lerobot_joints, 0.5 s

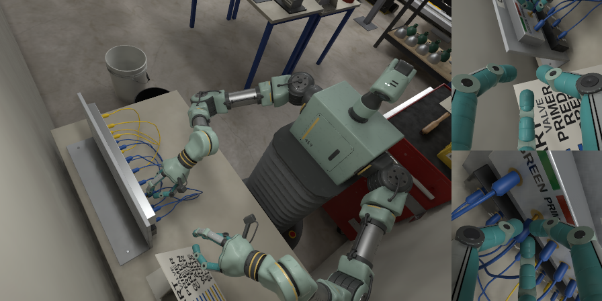R joints 61 32 -52 106 66 -107 145, 654 -178 194, 72 2 -69, 37 -85 36, 12, tips 0 -14 146, 11 6 144, -13 9 147. L joints 72 28 -41 87 111 -87 64, 631 51 328, 34 -76 -56, -88 -5 -47, 26, tips 0 21 147, 18 -11 147, -19 -10 147. Torso joints 361. Base. Camera 790 150 1018, -44 -35 -83, -81 55 20
{"right_j1.pos": 61.3, "right_j2.pos": 32.4, "right_j3.pos": -51.9, "right_j4.pos": 106.2, "right_j5.pos": 66.0, "right_j6.pos": -106.9, "right_j7.pos": 144.8, "right_grip.pos": 8, "right_thumb_x.pos": 0.0, "right_thumb_y.pos": -13.6, "right_thumb_z.pos": 145.9, "right_index_x.pos": 10.6, "right_index_y.pos": 5.9, "right_index_z.pos": 144.4, "right_middle_x.pos": -13.0, "right_middle_y.pos": 8.6, "right_middle_z.pos": 146.8, "left_j1.pos": 72.0, "left_j2.pos": 28.0, "left_j3.pos": -41.5, "left_j4.pos": 87.2, "left_j5.pos": 111.4, "left_j6.pos": -87.3, "left_j7.pos": 63.7, "left_grip.pos": 18, "left_thumb_x.pos": 0.0, "left_thumb_y.pos": 20.9, "left_thumb_z.pos": 146.6, "left_index_x.pos": 17.9, "left_index_y.pos": -10.7, "left_index_z.pos": 146.8, "left_middle_x.pos": -18.5, "left_middle_y.pos": -10.4, "left_middle_z.pos": 146.6, "t1.pos": 361.0, "forward.pos": 0.0, "left.pos": 0.0, "turn_left.pos": 0.0}

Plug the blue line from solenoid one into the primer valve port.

{"right_j1.pos": 61.6, "right_j2.pos": 32.0, "right_j3.pos": -51.9, "right_j4.pos": 105.0, "right_j5.pos": 65.6, "right_j6.pos": -106.2, "right_j7.pos": 143.9, "right_grip.pos": 0, "right_thumb_x.pos": 0.0, "right_thumb_y.pos": -11.1, "right_thumb_z.pos": 144.9, "right_index_x.pos": 10.9, "right_index_y.pos": 6.0, "right_index_z.pos": 144.5, "right_middle_x.pos": -9.0, "right_middle_y.pos": 5.6, "right_middle_z.pos": 145.8, "left_j1.pos": 72.0, "left_j2.pos": 28.0, "left_j3.pos": -41.5, "left_j4.pos": 87.0, "left_j5.pos": 111.4, "left_j6.pos": -87.3, "left_j7.pos": 63.6, "left_grip.pos": 18, "left_thumb_x.pos": 0.0, "left_thumb_y.pos": 20.9, "left_thumb_z.pos": 146.7, "left_index_x.pos": 18.4, "left_index_y.pos": -10.6, "left_index_z.pos": 147.1, "left_middle_x.pos": -19.1, "left_middle_y.pos": -11.1, "left_middle_z.pos": 147.3, "t1.pos": 361.0, "forward.pos": 0.0, "left.pos": 0.1, "turn_left.pos": 0.0}
